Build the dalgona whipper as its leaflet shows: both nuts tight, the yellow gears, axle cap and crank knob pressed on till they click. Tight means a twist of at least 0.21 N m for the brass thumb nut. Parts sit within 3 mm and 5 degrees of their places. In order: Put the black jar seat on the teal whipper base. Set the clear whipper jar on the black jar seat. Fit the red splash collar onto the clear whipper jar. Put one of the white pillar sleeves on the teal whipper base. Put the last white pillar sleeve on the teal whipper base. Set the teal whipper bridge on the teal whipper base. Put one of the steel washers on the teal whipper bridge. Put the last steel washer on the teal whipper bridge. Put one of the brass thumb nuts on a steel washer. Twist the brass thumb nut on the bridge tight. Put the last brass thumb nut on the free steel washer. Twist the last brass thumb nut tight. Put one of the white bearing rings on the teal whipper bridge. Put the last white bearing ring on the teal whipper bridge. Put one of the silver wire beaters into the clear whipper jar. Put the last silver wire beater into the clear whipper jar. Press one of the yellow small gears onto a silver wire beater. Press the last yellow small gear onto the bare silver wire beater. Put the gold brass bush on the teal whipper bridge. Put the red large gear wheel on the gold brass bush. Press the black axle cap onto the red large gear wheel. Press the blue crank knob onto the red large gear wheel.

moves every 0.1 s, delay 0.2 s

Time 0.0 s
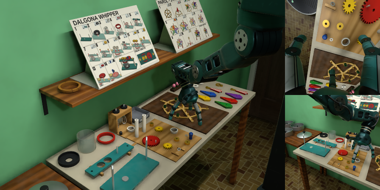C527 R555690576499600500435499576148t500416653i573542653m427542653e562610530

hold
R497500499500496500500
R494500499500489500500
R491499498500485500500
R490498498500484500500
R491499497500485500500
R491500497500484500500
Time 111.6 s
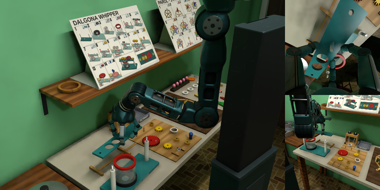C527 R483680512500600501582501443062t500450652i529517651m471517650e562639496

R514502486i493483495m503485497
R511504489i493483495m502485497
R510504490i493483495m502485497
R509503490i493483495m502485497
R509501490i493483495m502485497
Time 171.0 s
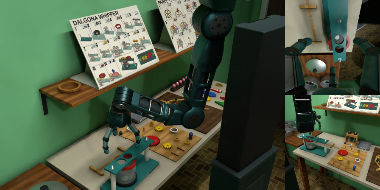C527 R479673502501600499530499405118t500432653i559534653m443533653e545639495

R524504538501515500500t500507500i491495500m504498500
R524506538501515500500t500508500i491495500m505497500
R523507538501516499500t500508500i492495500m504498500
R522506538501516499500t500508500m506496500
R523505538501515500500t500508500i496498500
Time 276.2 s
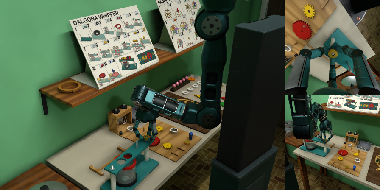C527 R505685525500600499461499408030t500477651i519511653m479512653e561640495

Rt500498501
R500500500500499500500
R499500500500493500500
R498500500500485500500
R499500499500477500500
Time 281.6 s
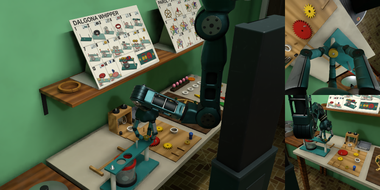C527 R505685525501600499461499408033t500476652i522512652m477513653e561640495

hold
R500500500500494500500
R499500500500485500500
R499500500500476500500
R500500499500470501500
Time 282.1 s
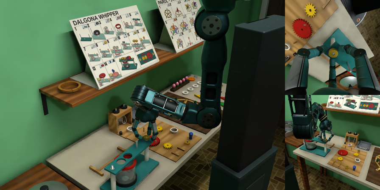C527 R505685525501600499471499404037t500473652i523513652m476514653e563639495

R501500499500467501500
R501500500500467500500
R501500500500467500500
R500500500500467501500
R500500501500467501500
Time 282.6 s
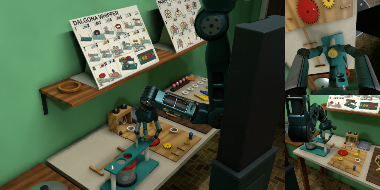C527 R505685524502600499531499405037t500473652i523513652m476514653e572638492

R500500501500468501500
R500500501500479501500
R500500500501492500500
R500500500500498500500
Rt500501500i499499500m502499500
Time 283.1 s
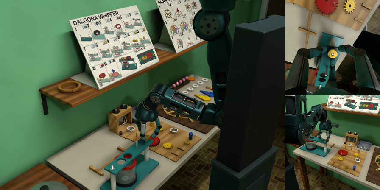C527 R504685525501600500568500427037t500473652i523513652m476514653e577637488

Rt500504500i496498500m505497500
Rt500504500
Rt500504500i496497500m505497500
Rt500504500i496497500m501500500
Rt500504500i496497500
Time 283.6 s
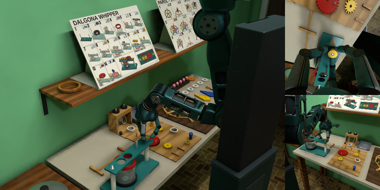C527 R504685525501600500569499427029t500477652i520511653m480512653e577637488

Rt500504500i495497500
Rt500504500i498499500
Rt500502499i496498498m505497498
Rt500505498i492496496m510494496
R500501500500501500500t500508496i488494494m514492494
R500501500500507500500t500506497i491495495m511494495
R500500500500514500500t500504498i492496496m508495496
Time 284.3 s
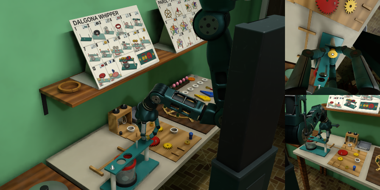C527 R504685525501600500568499427023t500482652i516509653m481511653e577637488

R500500500500518500500
R500500500500519500500t500505498
R500500500500519500500
R500500500500519499500
R500500500500519499500
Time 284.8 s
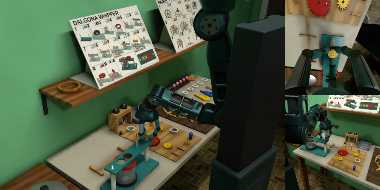C527 R505685525501600499545499411022t500482652i515509652m481511652e575637491

R500500500500519500500
R500500500500519500500
R500500500500519500500
R500500500500519500500
R500500501500519499500
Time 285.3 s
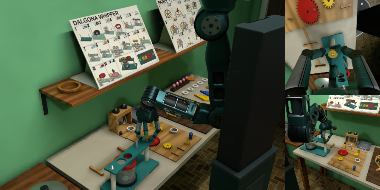C527 R505685525500600499511499401022t500482652i516509652m481511652e570638493

R499500501500519499500
R499500500500519500500i491495496m510494496
R500500501500519500500t500506497i490495495
R500500501500518500500t500507497i489494495m511493495
R499500501500512500500
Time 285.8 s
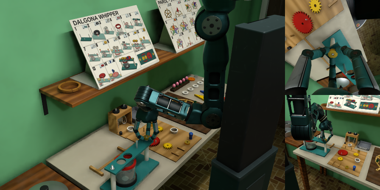C527 R505685524500600499475499403022t500482652i516509652m481511652e564639495

Ri489494494
hold
hold
Rt500504498i493496497m507496497
Rt500501500i499499500m501499500
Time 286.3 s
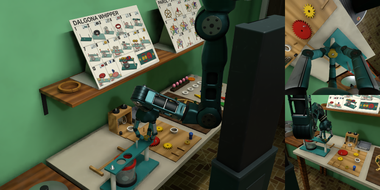C527 R505685524500600499462499408022t500482652i516509652m481511652e562639495

R500499501500500500500t500499500i501500500m499500500
Rt500498500i501501500m499501500
Rt500498500i501501500m498501500
Rt500497500i502501500m498501500
Rt500494500i506503499m496502499
Rm498501499
Rt500496500m499501500
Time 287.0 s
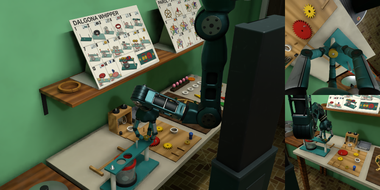C527 R505685525500600499461499408029t500479652i519511653m478512653e562639495

Ri501501500
R499500500500497500500
R498500500500490500500
R498500500500481500500
R499501499500473500500
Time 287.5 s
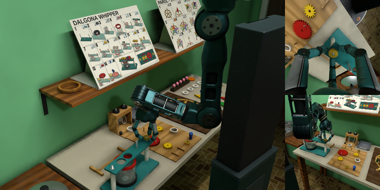C527 R505685525500600499465499406037t500474652i523513652m477513653e562639495

R500501499500468500500
R501500500500467500500
R501499500500467500500
R500499500500467501500
R500500500500467501500
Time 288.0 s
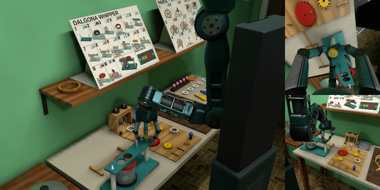C527 R504685525502600499518499402037t500474652i523513652m477513653e571638493

R500500500500467500500
R500500500500472500500
R500500501500485501500
hold
hold
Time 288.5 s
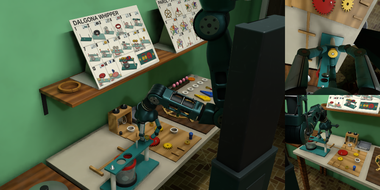C527 R504685525502600500568499426037t500474652i523513652m477513653e577637488

R501500500500500500500t500503501i497498501m504498500
Rt500504501m505497500
Rt500505500i496498500
Rt500506500i495497500m502499500
Rt500506500i495497500m500500499
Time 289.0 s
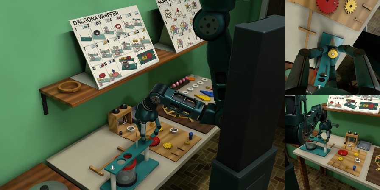C527 R504685525501600500569499427031t500477653i521512653m480512653e577637488

Rt500505500i495497500
Rt500501499i498499499m502499499
Rt500504498i494497497m507496498
Rt500507497i491495495m511494496
Rt500509496i488493494m513493495
R500500500500503500500t500506497i492495496m509495496
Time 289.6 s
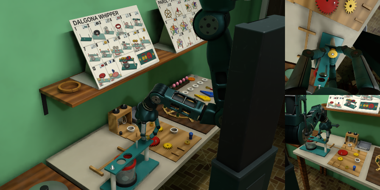C527 R504685525501600500568499427023t500482652i517510653m481511652e577637488

R500500500500510500500
R501500500500516500500
R500500500500519500500
R500500501500520500500
R499500501500519500500
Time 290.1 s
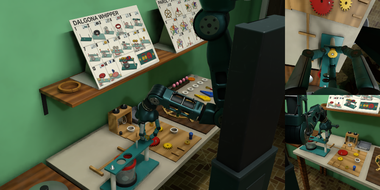C527 R504685525501600500552499415023t500482652i516510652m481511652e576637490

R499500501500519499500
R500500501500519499500t500507497i491495495m509494496
R500500501500519500500i489494495m511494495
R500501501500519500500t500508497m512493495
R499501501500519500500i489494495
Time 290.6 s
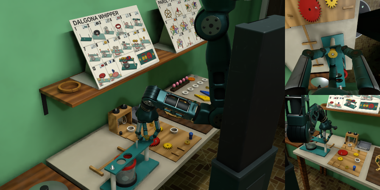C527 R505685525501600499518499402023t500483652i517510652m481511652e571638493

R500500501500519499500
R499500501500519499500i488494494
R499501501500519500500
R500500501500519500500
R500500501500519500500
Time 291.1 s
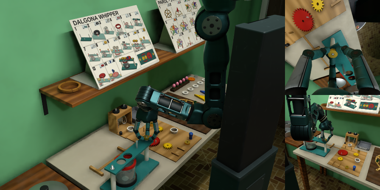C527 R505685524500600499483499402022t500483652i517510652m481511652e565639494

R500500502500516499500
R500500502500509499500
hold
hold
R500500501
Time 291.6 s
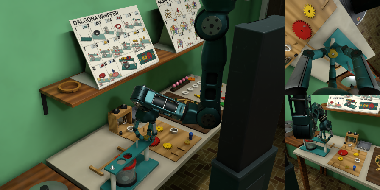C527 R505685524501600499461500408022t500483652i517510652m481511653e561640495

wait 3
Rt500505497i491496496m509495496
Rt500502499i497499499m503499499
Rt500499500i501500500m499500500
Rt500499500i501501500m499501500
Rt500498500i501501500m499501500
Rt500497500i502501500m498501500
Rt500492500i505503499m495503499
Rm496502499
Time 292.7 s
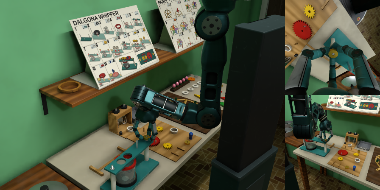C527 R505685525501600499461500408027t500481652i519511653m479512653e561640495

Ri503502500m499501500
hold
R500500500500498500500
R499500499500491500500i499500500
R498501498500483500500
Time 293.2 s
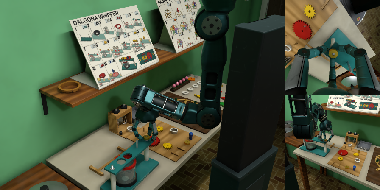C527 R505685525501600499462500408038t500474652i524514653m476514653e561640495

R499501498500475500500
R500500499500469500500
R500500500499466501500
R501500501500467501500
R501500500500467501500
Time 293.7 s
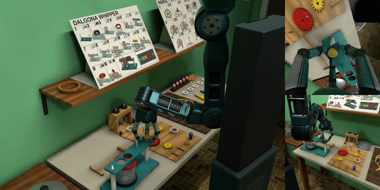C527 R504685524502600499503499400037t500474652i523513652m476514653e569639494

R500500500500467500500
R500500500500467500500
R500500500500470501500
R500500500500482501500
hold
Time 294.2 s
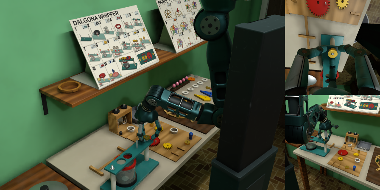C527 R504686524502600500561499421037t500474652i523513652m476514653e577637489

hold
Rt500503500i497498500m503498500
Rt500504500i496497500m505497500
Rt500504500i496497500
Rt500504500i495497500m505497500
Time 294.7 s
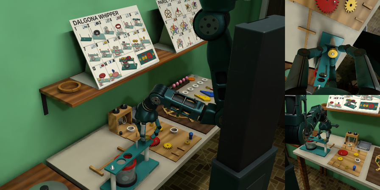C527 R504686524501600500569499427034t500475652i522513653m478513653e577637488

Rt500504500i496497500m505497500
Rt500504500i495497500m505497500
R500500500500502500500t500501500i497498499m503499499
R500500500500508500500t500504498i493496496m507496496
R500500500500515500500t500507496i489494494m511494494
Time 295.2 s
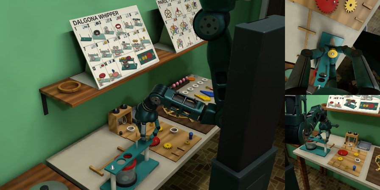C527 R504685524501600500568499427024t500480653i517510653m483510654e577637488

R500500501500519500500t500508496i489494494m511493494
R500500501500520500500
R500500501500519500500
R500499501500519500500
R500499501500519499500
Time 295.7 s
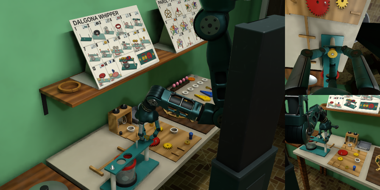C527 R504686524501600499543499410022t500481652i516509652m483510653e575637491

R500499501500519499500
R500499501501519500500
R500499501501519500500
R500499501500519500500
R500499501500519500500
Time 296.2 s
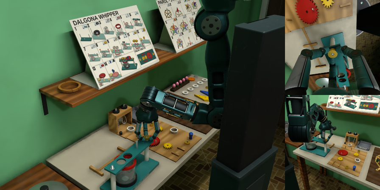C527 R505686524500600500509500400022t500481652i516509652m483510653e569639494

R500499501500519499500
R500499501500519499500
R500499501500519500500
R500499501500517500500
R500499501499510500500
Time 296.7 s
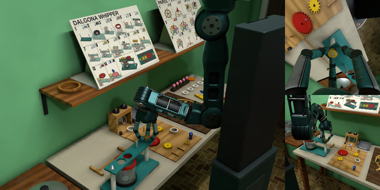C527 R505686524501600499473500404022t500481651i516509652m483510653e563639495

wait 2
Rt500504499i492496497m508495496
Rt500501500i498499499m503499499
Rt500499500i501500500m499500500
Ri501501500m499501500
Rt500498500i501501500m498501500
Rt500497500i501501500m498501500
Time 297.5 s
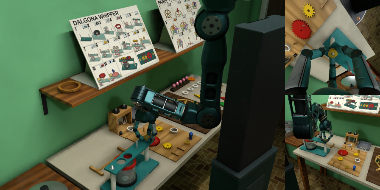C527 R505685524500600499462499408025t500480652i518511653m481511653e561640495

Rt500495500i505503499m495503500
Ri504502499
Rm497501500
Rt500498500
R501500500500498500500
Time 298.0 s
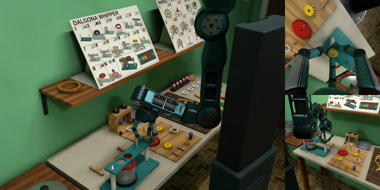C527 R505685524500600499462499408036t500475652i523513652m477513653e561640495

R500500500500491500500
R499500499500483500500
R500500499500475500500
R501500500500469500500
R500500500500467500500
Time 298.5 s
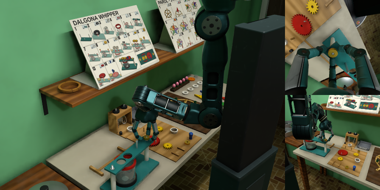C527 R504685524501600499485499401037t500473652i523513652m477513653e565639495

R500500500500467501500
R500500500500467501500
R500499500500467501500
R500499500500467501500
R501500501501470501500
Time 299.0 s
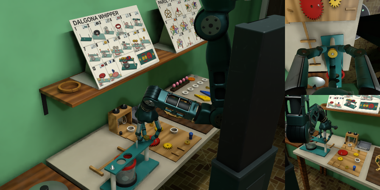C527 R504685524501600499546499411037t500473652i523513652m477513653e575637491

R501500501501482500500
hold
hold
R500500500t500502500i498499500m504498499
Rt500504500i496498500m506497499
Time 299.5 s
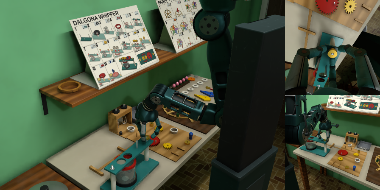C527 R504685525501600500569499427037t500473652i523513652m477513653e577637488

hold
Rt500504500i496498500m502499500
Rt500504501i496498501m499500500
hold
Rt500504500i496498500
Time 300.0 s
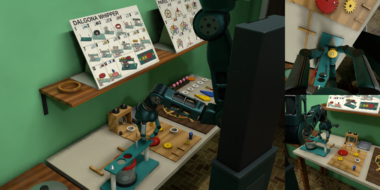C527 R504685524501600500569499427027t500479652i518510652m480512653e577637488

Rt500506500i499499500
R500500500500502500500t500502499i496498498m503498499
R500501499500509500500t500505497i492495496m507496497
R501501499500515500500t500507496i488493494m511494495
R501500500500518500500t500506497i491495496m507496497
R500500500500519500500
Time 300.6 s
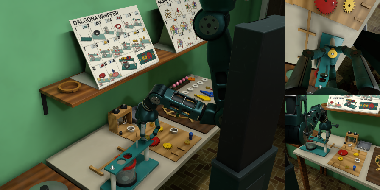C527 R504685525501600500562499421023t500481652i516509653m481511652e577637489

R500499500500519500500
R501499500500519500500
R500500500500519500500
R500500500500519500500
R500499500500519500500
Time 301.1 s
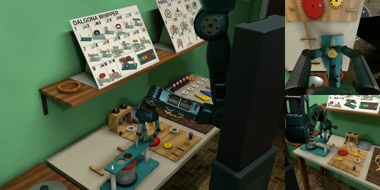C527 R505685524501600500530499405023t500481652i516509653m481511652e573638492

R500500500500519499500
R500500500500519499500
R500499501500519500500
R500500501500519500500
R500500501500519500500
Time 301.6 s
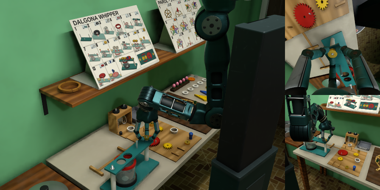C527 R505685524501600499495499400023t500481652i516509653m481511652e567639494

R500500501500519500500t500507497i490493495m509495496
R500500501500517500500t500508497i489493494m510494496
R499500501500510500500i489492494
Ri489492494
R500500501i489492494
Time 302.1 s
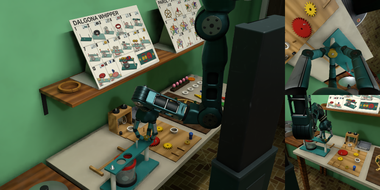C527 R505685524500600499462499407022t500482652i516509653m481511652e562639495

Ri489492494
Rt500506498i492494496m507496497
Rt500502499i498498499m502499499
Rt500499500i501500500m499500500
Rt500498500m499501500
Rt500498500i501501500m498501500
Rt500497500i502501500m498501500
Rt500494500i506503499m495503500
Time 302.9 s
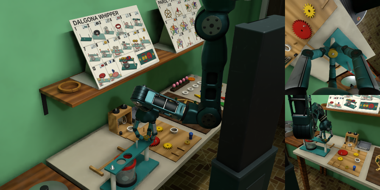C527 R505685524500600499462499408027t500480652i518511653m479512652e562639495

Rt500494500m497502500
Rm499500500
Ri501501500
R500500500500498500500
R499500500500491500500
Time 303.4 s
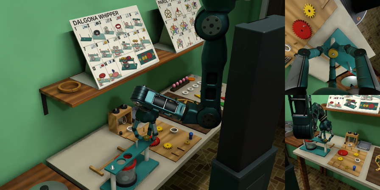C527 R505685525500600499462499408037t500473652i524514652m476514652e562639495

R498500499500483500500
R499500499500475500500
R500499500500469500500
R500500500500467500500
R500500500500467500500
